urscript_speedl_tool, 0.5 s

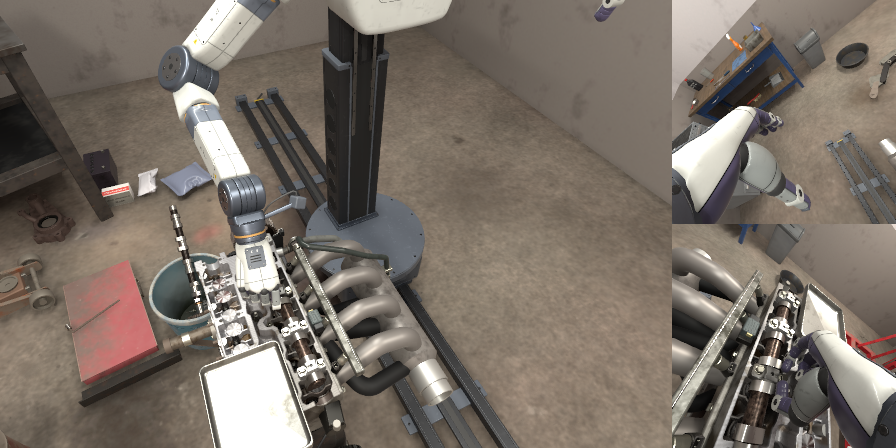R -138 737 476, -1 100 1, 27 1 -96, 5, tips 17 32 106, 20 59 108, 7 45 64, -10 42 57, -22 41 51. L 363 216 508, 0 100 0, -44 0 90, 96, tips 15 12 123, 21 -106 124, 4 -106 125, -13 -107 122, -28 -104 102. Base. Camera 1474, -1 74 68, 100 1 0

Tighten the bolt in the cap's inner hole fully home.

speedl(in_tool([-0.004, 0.001, -0.001, 0.00, -0.02, -1.09]), a=5) # right
rq_move(244) # right
set_thumb([0.002, 0.004, 0.001]) # right
set_index([-0.002, 0.004, 0.000]) # right
set_middle([-0.002, -0.002, 0.016]) # right
set_ring([0.000, -0.003, 0.009]) # right
set_little([-0.001, -0.003, 0.011]) # right
speedl(in_tool([0.000, 0.000, 0.000, 0.00, 0.00, 0.00]), a=5) # left
rq_move(0) # left
set_thumb([0.000, 0.000, 0.000]) # left
set_index([0.000, 0.000, 0.000]) # left
set_middle([0.000, 0.000, 0.000]) # left
set_ring([0.000, 0.000, 0.000]) # left
set_little([0.000, 0.000, 0.000]) # left
set_base([0.000, 0.000, 0.000])
